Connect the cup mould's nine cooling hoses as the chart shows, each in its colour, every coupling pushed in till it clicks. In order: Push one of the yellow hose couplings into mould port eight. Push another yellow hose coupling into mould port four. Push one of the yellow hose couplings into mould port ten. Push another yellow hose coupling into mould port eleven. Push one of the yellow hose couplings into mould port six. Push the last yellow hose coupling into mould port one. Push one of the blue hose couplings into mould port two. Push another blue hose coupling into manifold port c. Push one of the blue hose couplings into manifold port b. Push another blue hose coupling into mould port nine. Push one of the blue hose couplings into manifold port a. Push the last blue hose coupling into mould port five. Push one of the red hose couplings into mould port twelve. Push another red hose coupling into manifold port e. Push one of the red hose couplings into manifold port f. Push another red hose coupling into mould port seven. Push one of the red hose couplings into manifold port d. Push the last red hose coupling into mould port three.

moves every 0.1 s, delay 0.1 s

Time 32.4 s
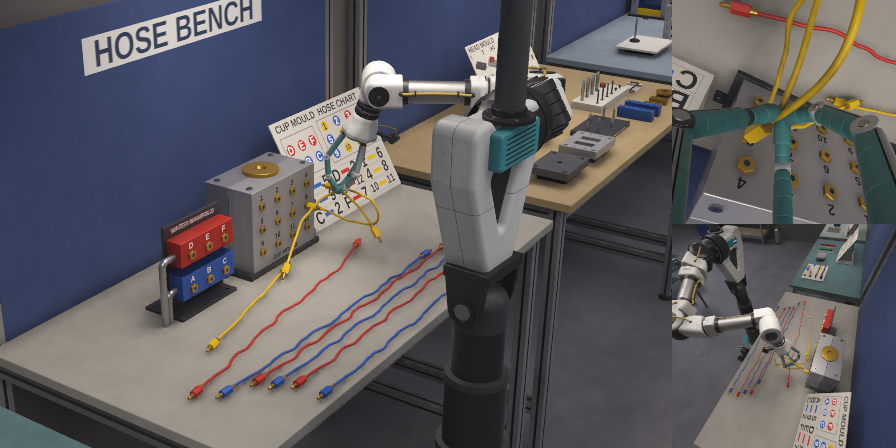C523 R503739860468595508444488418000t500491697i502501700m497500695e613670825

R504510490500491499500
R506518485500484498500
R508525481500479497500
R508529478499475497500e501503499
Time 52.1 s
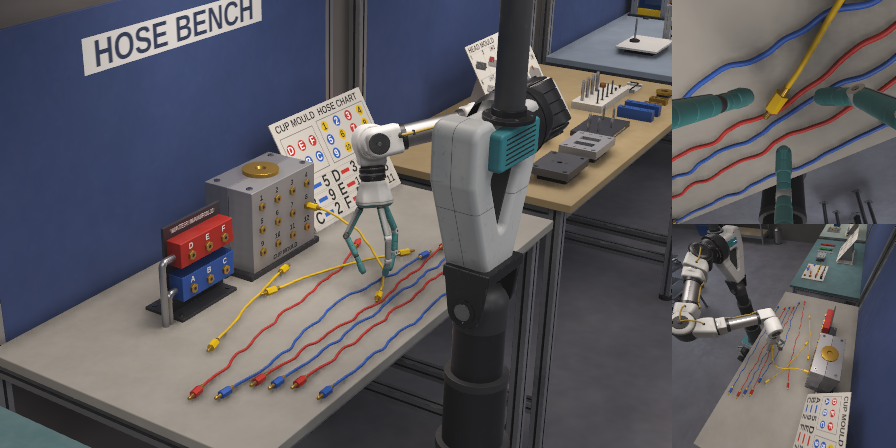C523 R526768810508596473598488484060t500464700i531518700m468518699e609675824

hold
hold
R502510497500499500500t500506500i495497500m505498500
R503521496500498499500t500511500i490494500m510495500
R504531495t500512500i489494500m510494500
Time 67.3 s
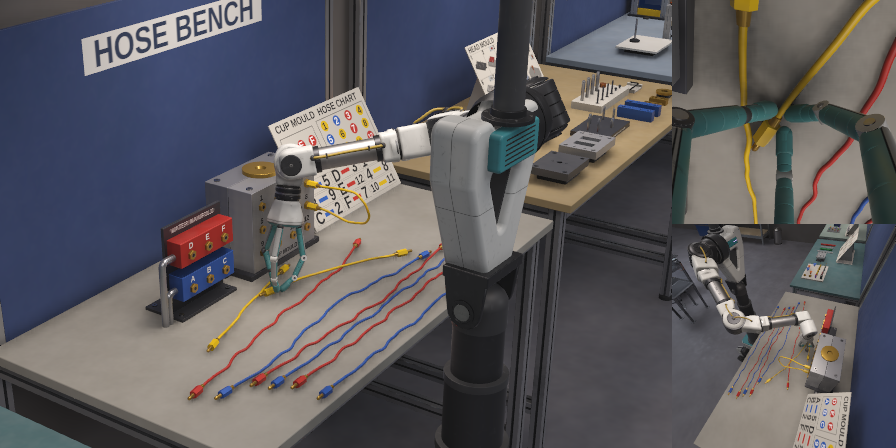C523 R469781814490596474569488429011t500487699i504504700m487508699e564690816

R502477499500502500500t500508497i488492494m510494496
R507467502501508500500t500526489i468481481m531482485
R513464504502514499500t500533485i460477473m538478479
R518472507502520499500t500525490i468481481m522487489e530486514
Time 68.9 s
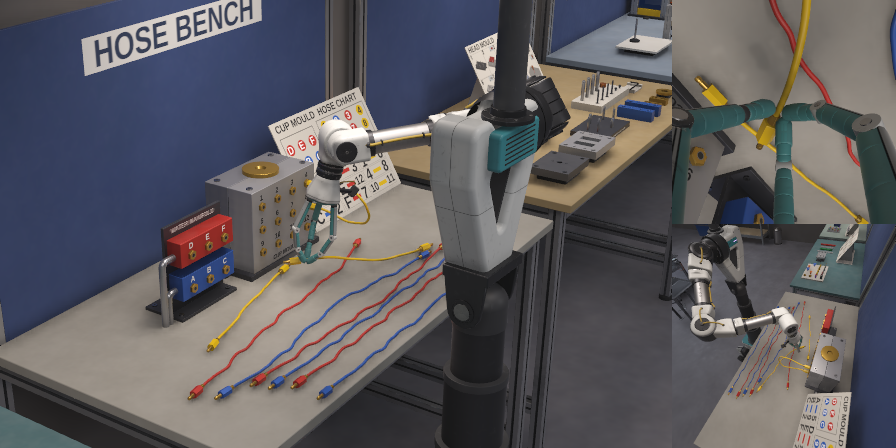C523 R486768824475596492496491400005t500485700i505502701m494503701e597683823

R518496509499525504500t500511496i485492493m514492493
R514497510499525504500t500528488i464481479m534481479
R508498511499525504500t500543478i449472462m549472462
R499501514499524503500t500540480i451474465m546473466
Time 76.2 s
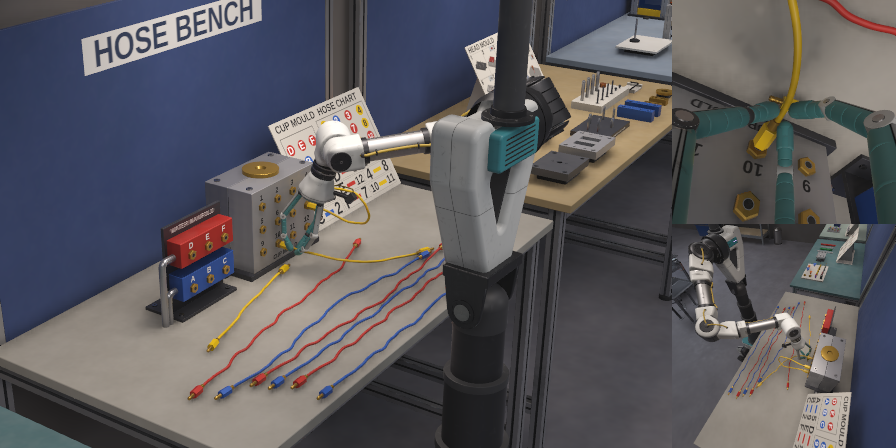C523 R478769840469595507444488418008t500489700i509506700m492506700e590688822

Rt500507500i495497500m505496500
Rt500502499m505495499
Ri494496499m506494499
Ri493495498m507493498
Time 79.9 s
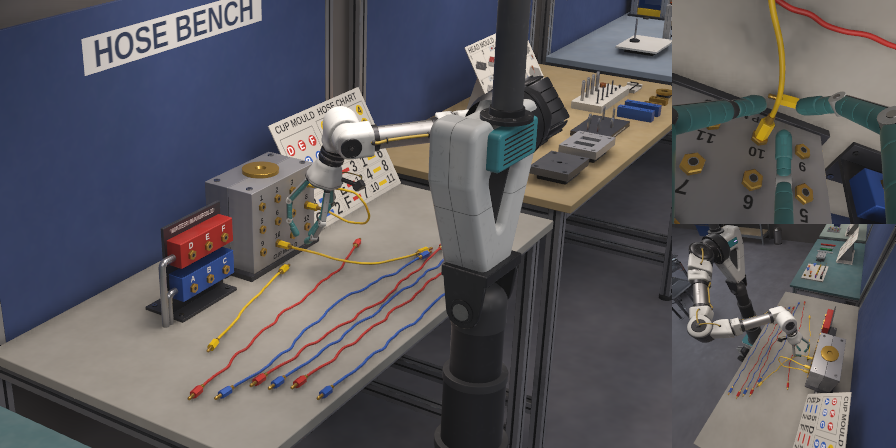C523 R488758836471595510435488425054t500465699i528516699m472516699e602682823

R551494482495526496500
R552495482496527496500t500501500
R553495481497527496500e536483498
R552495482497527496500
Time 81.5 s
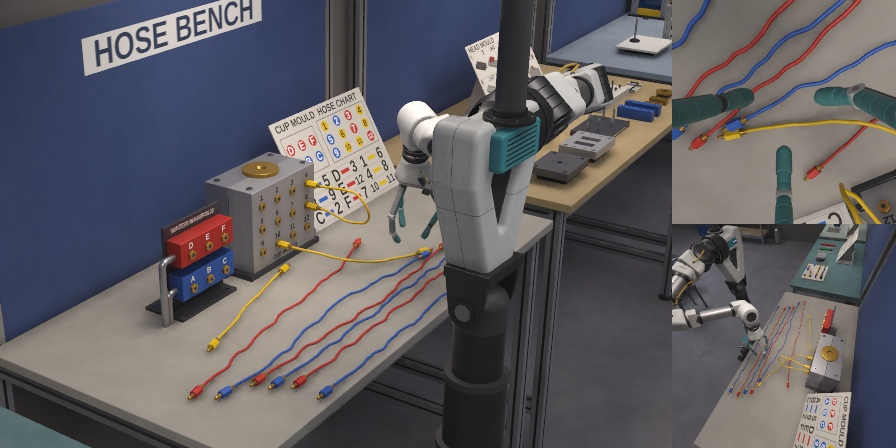C523 R546754833498598520404492528060t500464700i531518700m468518700e636663818

R515513542503527500500
R510518542504527500500
R506522542505527500500
R504524540505526500500
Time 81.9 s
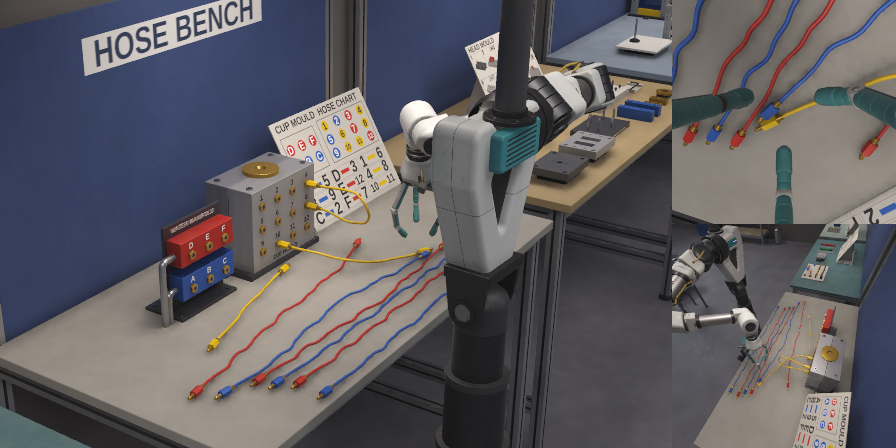C523 R551758846505597523416492553060t500464700i531518700m468518700e635665818

R502524537505524500500
R501520530505520500500
R501515523504515500500
R500509514503509500500
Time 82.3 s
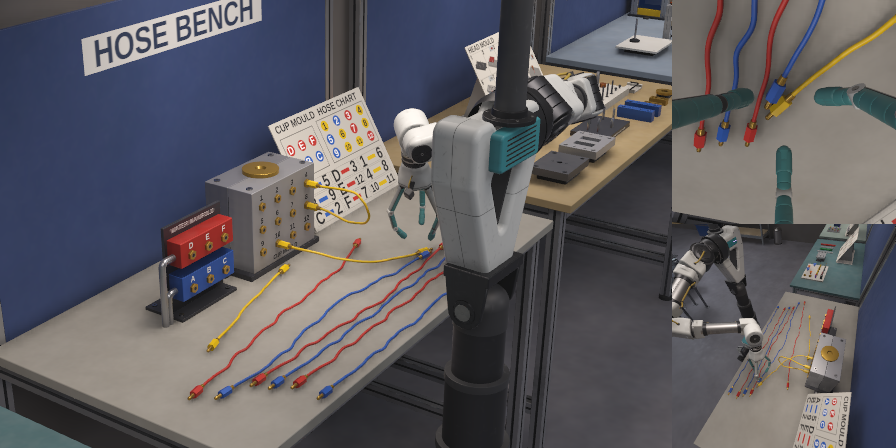C523 R552766857511596525431489572060t500464700i531518700m468518700e630672819

hold
R500501502501502501500
hold
hold
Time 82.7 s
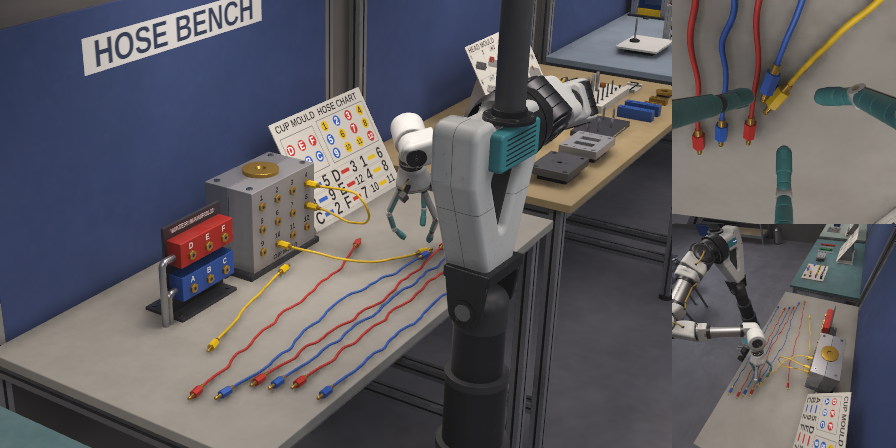C523 R552768860512596526436488576060t500464700i531518700m468518700e629673819

hold
R497503499500505500500t500503500i497498500m503498500
R495508500500510500500t500508500i492495500m508496500
R491515502500517500500t500512500i489494500m511494500e480516503
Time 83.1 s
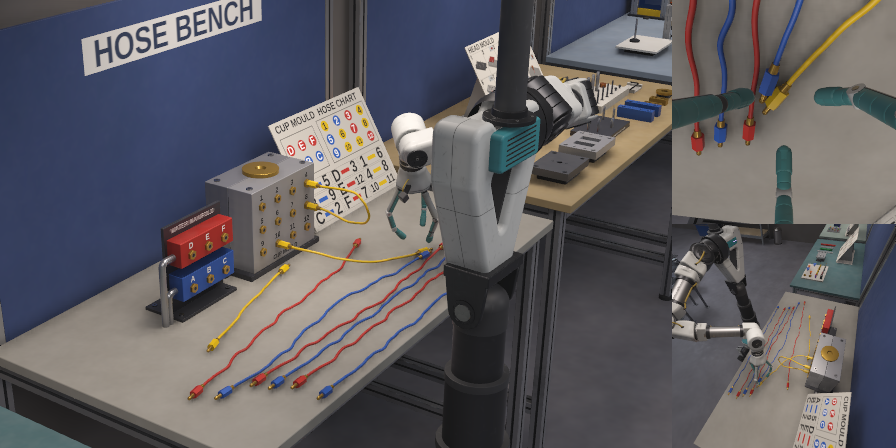C523 R552768860512596526437487577056t500466700i530517700m470517700e628674819

R490520503500521500500t500504499i494497499m506497499
R491525503500520500500t500519495i477487492m523486492
R493528501500516500500t500503500i498498500m503498500
R496526500t500514497i483490495m516490495
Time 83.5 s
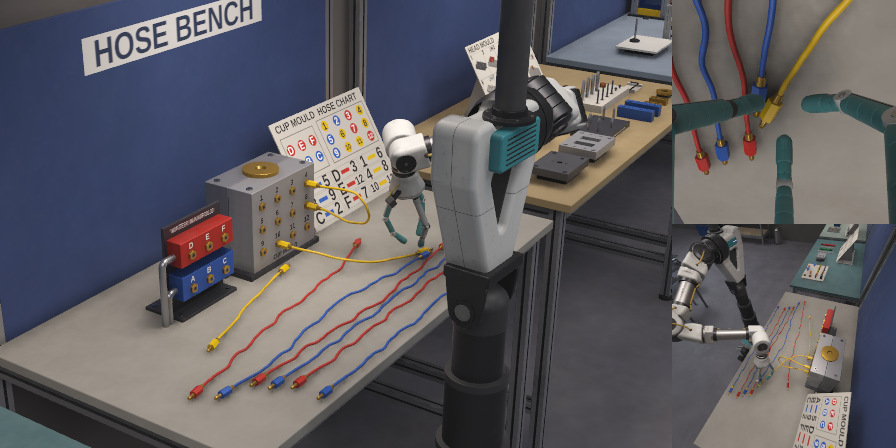C523 R549773861516596523452488587027t500478698i516510697m483510697e622678820

R498521499t500493503i509505504m491505504
R500513498t500494502
R500506499
hold
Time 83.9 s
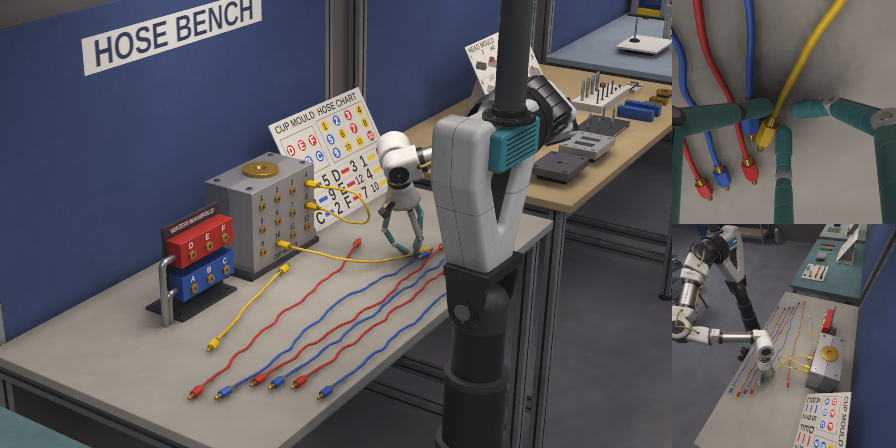C523 R549781862518596521459488590027t500479699i516509699m483510699e619683820

Ri504502500m499501500
Ri504502501
Rt500498501i504502501
Rt500501501i500500501m503498500
R500501498t500504500i498499501m504497500
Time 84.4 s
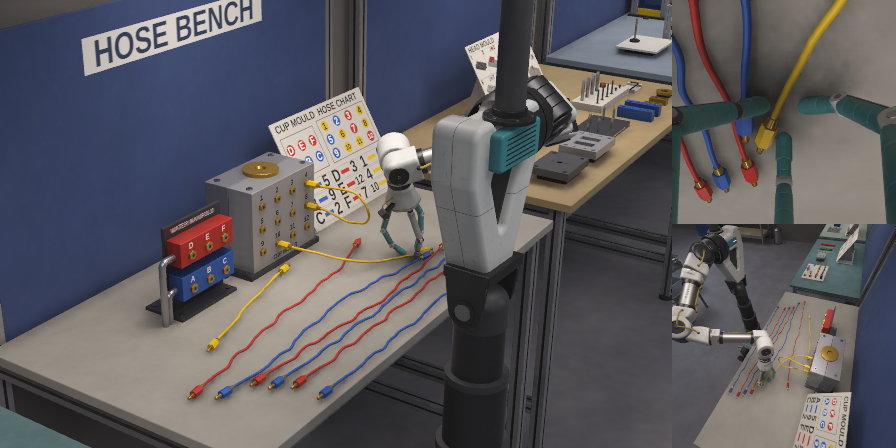C523 R549781862518596521459488590030t500479699i518510699m481511700e619683820

R500502499t500505500i497498501m504497500
R500503499t500505500i497497500m504498500
Rt500504500i497497500m505498500
Rt500504500i497497500m505498500
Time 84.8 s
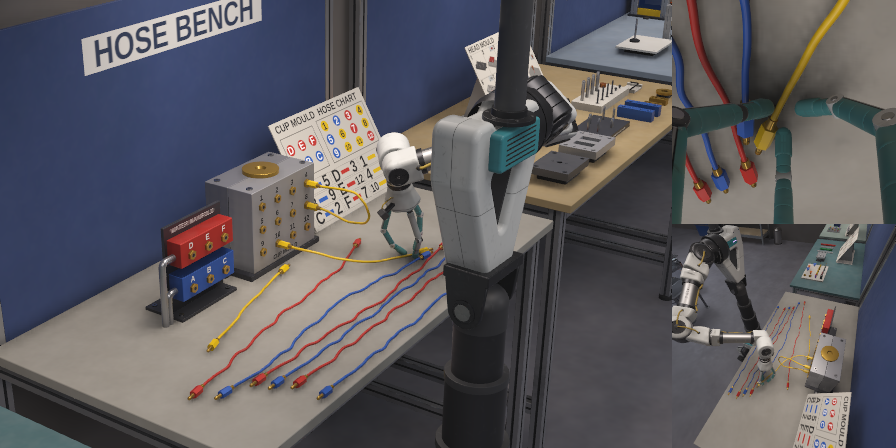C523 R548781862518596521459487590019t500485699i514509699m486508700e619683820

Rt500504501m504497500
R501502499t500504501i498498501m504497500
Rt500504501i497498501m505497500
Rt500505500m505496500
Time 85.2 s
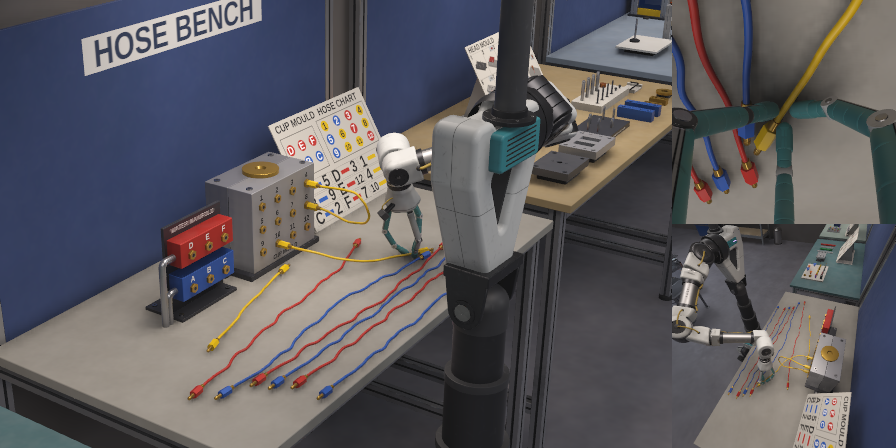C523 R548781861518596521459488590010t500489700i510506699m491506700e619683820

Rt500506500i496497500m506496499
Rt500507500i495496500m507495499
Rt500502499i494496499
Ri493495499m507494499
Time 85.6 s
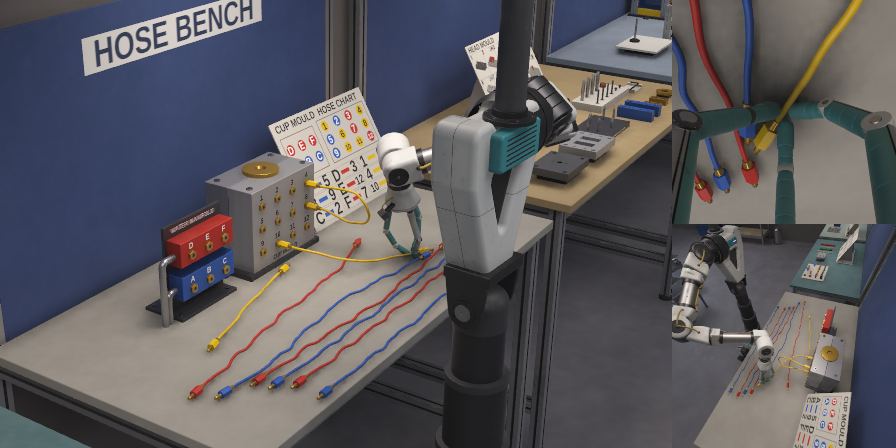C523 R548781861518596521459488590007t500490701i509506701m494506701e618683820

Rm507494498
Ri497498499m503496498
Rt500520492i478487488m523485487
Rt500536483i459476473m542474472
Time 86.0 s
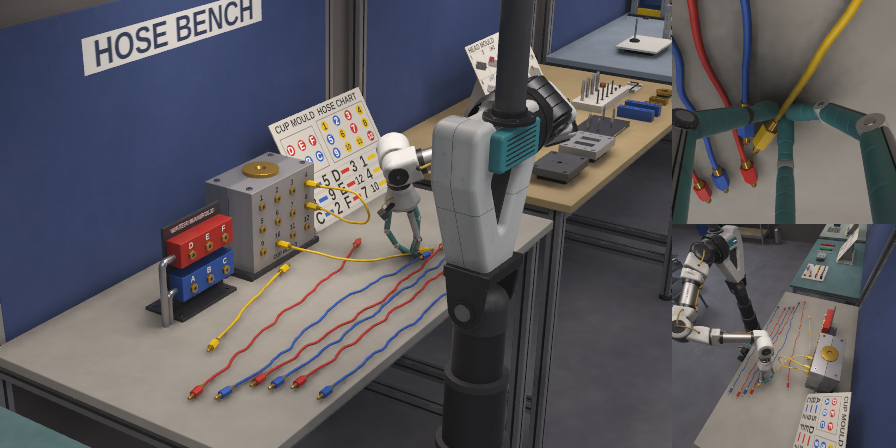C523 R548781862518596521459487590004t500488700i506504701m496504701e618683820

Rt500546474i447468459m554467457
Rt500545475i449468460m552467458
hold
R501499499m552468459
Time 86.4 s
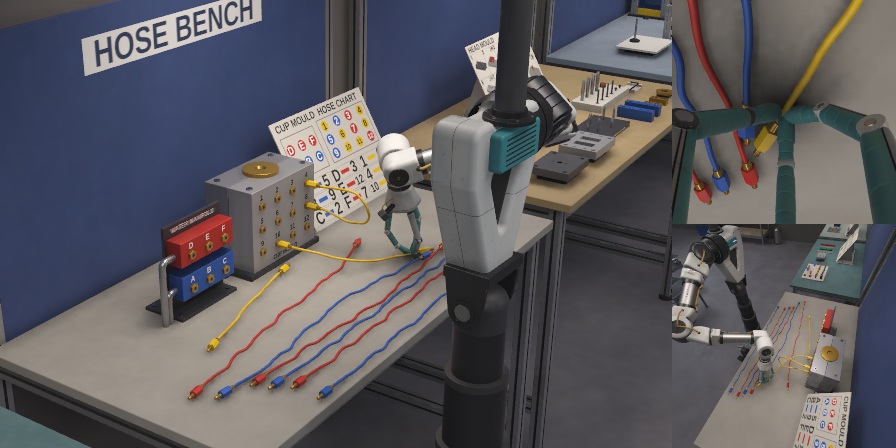C523 R549782861518596521459488590000t500491698i504504699m498503699e619683820

R501488499
R501476497500498500500
R502467491500491499500t500542478i451470464m549469462
R504467482499483497500t500535483i459475473m542474471
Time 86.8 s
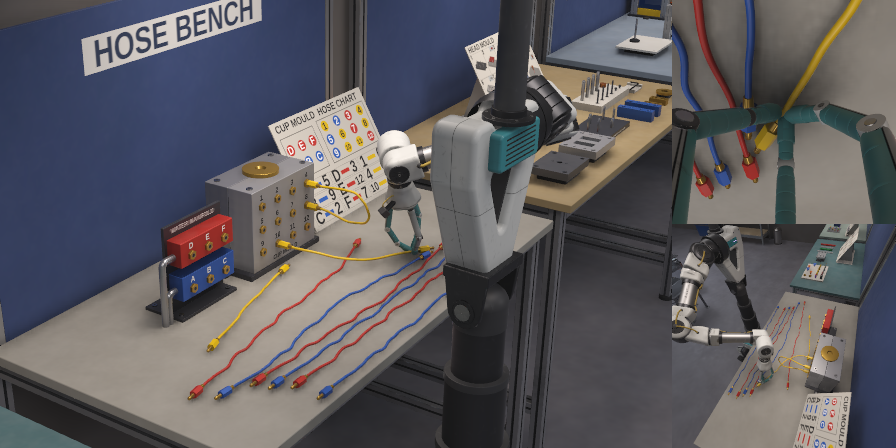C523 R549777861518596522457488590000t500491699i504504699m498503699e620681820

R506475476499477496500t500527488i468480481m533479480
R507484473498474495500t500522491i474483486m527482485
R507491473498473495500
R507494473498473495500
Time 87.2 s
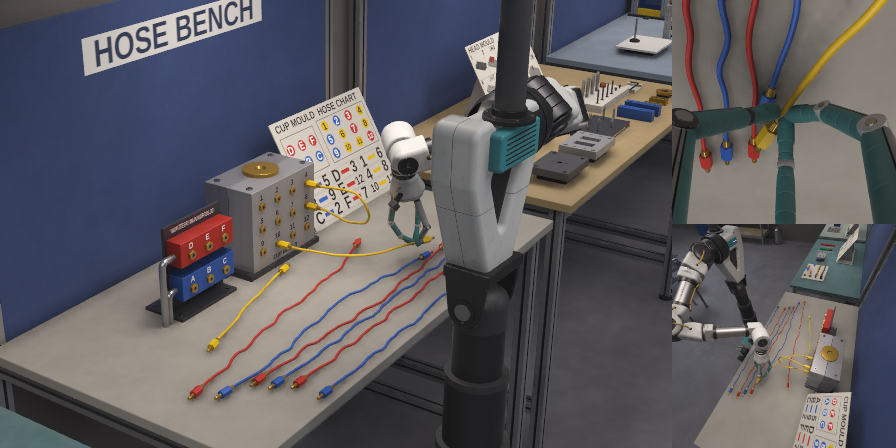C523 R550771855516596525436491576001t500490699i505504699m498503700e625676820

R507496473498473495500
R506496473499473494500
R505496473499473494500
R502496473499473494500
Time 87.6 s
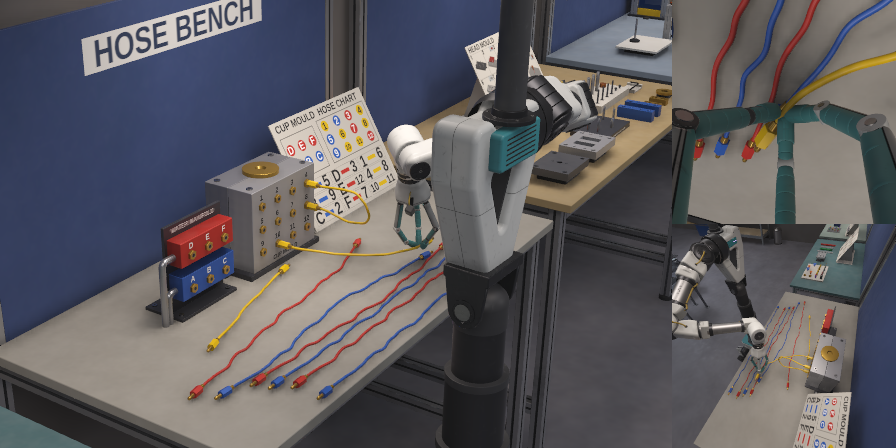C523 R552770847514595528417496555001t500490699i504504699m497503700e629674819

R499496475499473494500
R495496475499473493500t500523491
R492496476499473493500
R488495476499473493500
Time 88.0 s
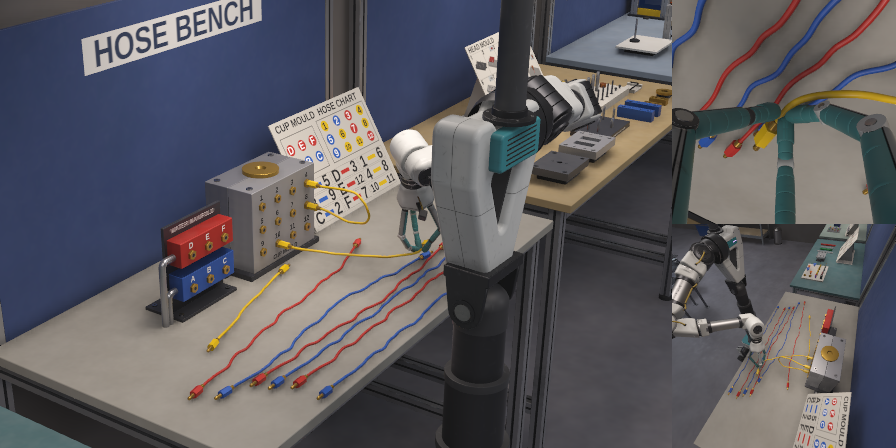C523 R551769840512594530405503530001t500490699i504505699m497503700e629674819

R487495477500473493500e493503502
R487495477500473493500
R487495477500473493500
R487496477500473492500
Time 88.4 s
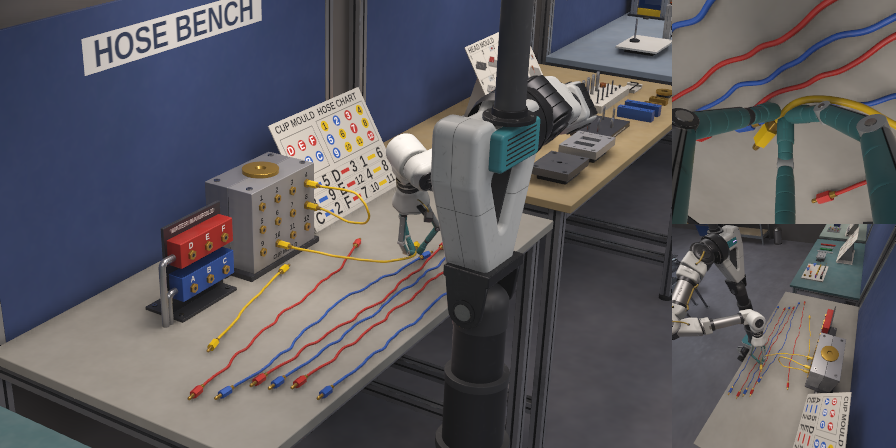C523 R547768834510594533400510502001t500490699i504505699m497503700e627676819

R487496477500473492500
R487496477501473492500
R486495477501474492500
R486495477501474492500
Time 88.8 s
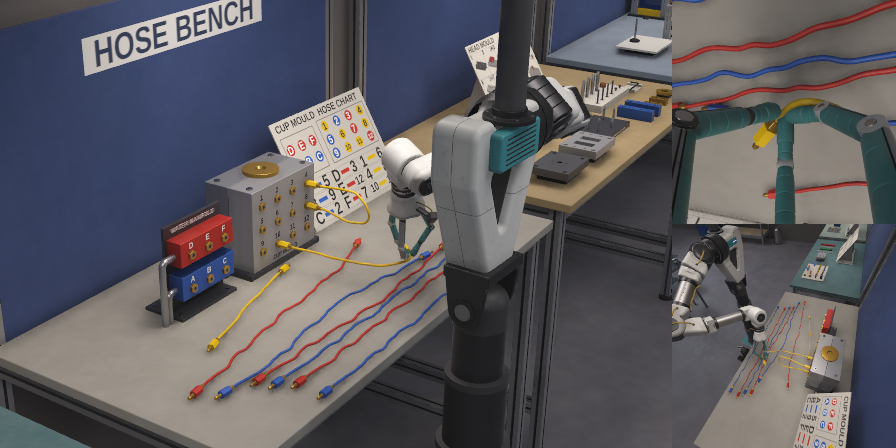C523 R543767828508593536404517478001t500490699i504505699m497503700e624678819

R486495478501474491500
R486496479501474491500
R485496483501473491500
R481497489501473491500
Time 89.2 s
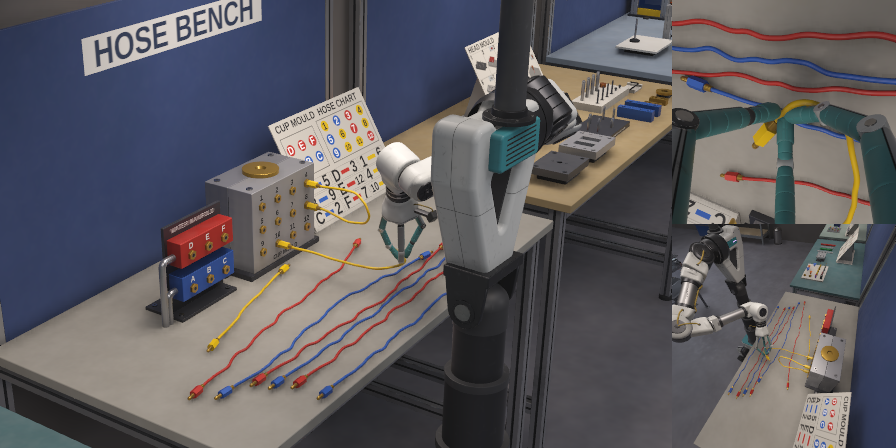C523 R539766822506592539415526453001t500490699i504505699m497503700e620681820

R472499502502473492500
R460501515502474494500
R449503528501476496500e473503505
R442504536500480498500e469501506
